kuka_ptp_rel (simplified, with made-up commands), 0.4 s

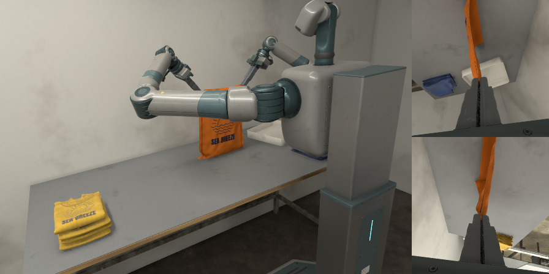R joints 81 35 -50 95 101 -88 -31, 643 -83 389, 7 64 -76, -100 0 -9, 2. L joints 89 49 -64 93 115 -83 -44, 641 194 388, 8 -64 -76, 100 1 9, 2. Torso joints 722. Base. Camera -636 835 665, 84 -43 -34, -48 -87 -8

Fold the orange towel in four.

R: PTP_REL {A1 -4.30, A2 2.79, A3 -0.02, A4 7.56, A5 0.64, A6 1.82, A7 4.32}
R: GRIP(0.0)
L: PTP_REL {A1 -3.84, A2 3.81, A3 -0.07, A4 8.09, A5 0.10, A6 2.62, A7 3.62}
L: GRIP(0.0)
